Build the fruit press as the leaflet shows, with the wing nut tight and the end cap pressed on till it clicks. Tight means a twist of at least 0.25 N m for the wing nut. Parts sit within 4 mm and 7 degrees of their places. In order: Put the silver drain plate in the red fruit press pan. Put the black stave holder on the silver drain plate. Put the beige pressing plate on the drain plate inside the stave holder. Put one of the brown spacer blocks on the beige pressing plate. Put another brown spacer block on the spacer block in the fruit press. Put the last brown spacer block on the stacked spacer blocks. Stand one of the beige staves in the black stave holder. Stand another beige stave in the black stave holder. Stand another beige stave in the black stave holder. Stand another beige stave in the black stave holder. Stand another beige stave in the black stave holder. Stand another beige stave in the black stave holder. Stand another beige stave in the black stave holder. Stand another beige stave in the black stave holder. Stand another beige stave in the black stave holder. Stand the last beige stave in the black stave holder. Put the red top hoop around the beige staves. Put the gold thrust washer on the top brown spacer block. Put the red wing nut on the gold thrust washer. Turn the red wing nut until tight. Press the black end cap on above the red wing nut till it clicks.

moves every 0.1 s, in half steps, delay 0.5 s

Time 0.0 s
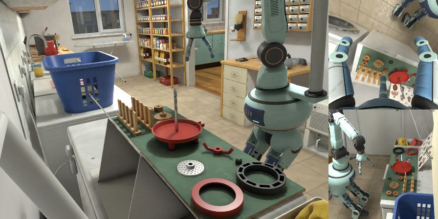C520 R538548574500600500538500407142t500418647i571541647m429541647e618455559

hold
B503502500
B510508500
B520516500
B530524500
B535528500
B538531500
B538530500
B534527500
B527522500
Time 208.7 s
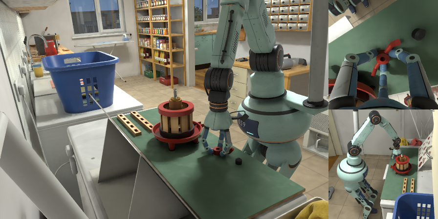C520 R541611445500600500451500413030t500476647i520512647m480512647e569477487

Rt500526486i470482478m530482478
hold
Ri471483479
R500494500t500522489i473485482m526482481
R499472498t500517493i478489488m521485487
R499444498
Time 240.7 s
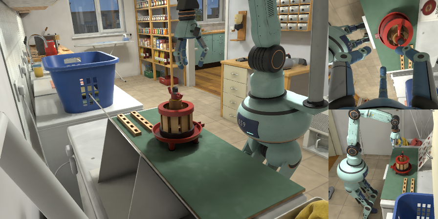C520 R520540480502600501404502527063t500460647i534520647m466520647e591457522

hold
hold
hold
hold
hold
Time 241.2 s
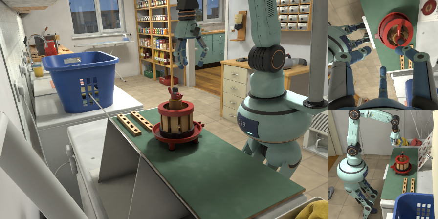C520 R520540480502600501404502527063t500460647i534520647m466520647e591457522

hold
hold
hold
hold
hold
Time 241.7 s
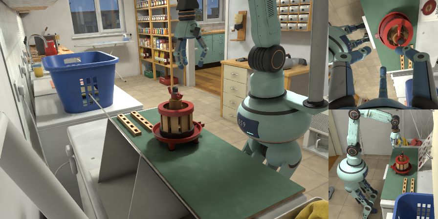C520 R520540480502600501404502527063t500460647i534520647m466520647e591457522

done
